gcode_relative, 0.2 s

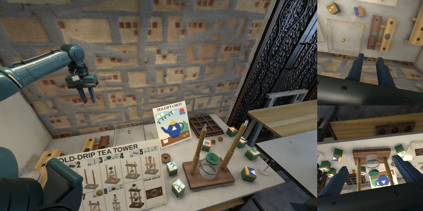R 360 -208 253, 31 35 -88, -76 65 0, 98. L 405 563 377, 0 1 -100, -58 82 1, 28. Base. Head 27 33. Camera 109 40 676, 74 38 -55, 46 -89 0

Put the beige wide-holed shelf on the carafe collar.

T2 G91 G1 X-10.5 Y13.2 Z-31.5 A0.0 B0.0 C0.5 S28.1
